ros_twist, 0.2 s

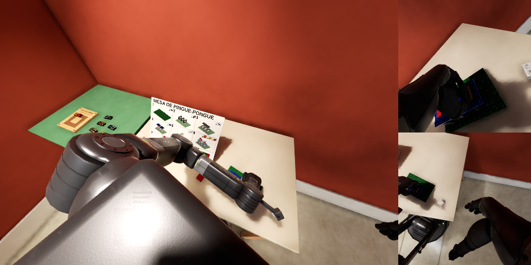R 332 -330 314, -57 29 -77, 81 8 -57, 96, tips 15 -12 123, 21 106 124, 4 106 125, -13 107 122, -28 104 102. L 336 -21 63, 2 0 -100, -100 -6 -2, 0, tips 17 -41 107, 19 -52 109, 6 -43 74, -10 -41 66, -22 -39 60. Base. Head 40 52. Camera 48 46 724, 47 40 -79, 64 -77 0

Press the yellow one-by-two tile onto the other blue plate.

right_twist: {linear: {x: 0.000, y: 0.000, z: 0.000}, angular: {x: 0.00, y: 0.00, z: 0.00}}
right_gripper: {position: 0.096}
right_thumb: {thumb_x: 0.000, thumb_y: 0.000, thumb_z: 0.000}
right_index: {index_x: 0.000, index_y: 0.000, index_z: 0.000}
right_middle: {middle_x: 0.000, middle_y: 0.000, middle_z: 0.000}
right_ring: {ring_x: 0.000, ring_y: 0.000, ring_z: 0.000}
right_little: {little_x: 0.000, little_y: 0.000, little_z: 0.000}
left_twist: {linear: {x: 0.006, y: -0.001, z: -0.035}, angular: {x: 0.00, y: 0.00, z: 0.00}}
left_gripper: {position: 0.000}
left_thumb: {thumb_x: -0.001, thumb_y: 0.005, thumb_z: -0.009}
left_index: {index_x: -0.002, index_y: 0.012, index_z: -0.004}
left_middle: {middle_x: 0.000, middle_y: 0.000, middle_z: -0.011}
left_ring: {ring_x: 0.000, ring_y: 0.001, ring_z: -0.015}
left_little: {little_x: 0.004, little_y: -0.005, little_z: -0.010}
cmd_vel: {linear: {x: 0.000, y: 0.000}, angular: {z: 0.00}}
head: {pan: 0.00, tilt: 0.00}
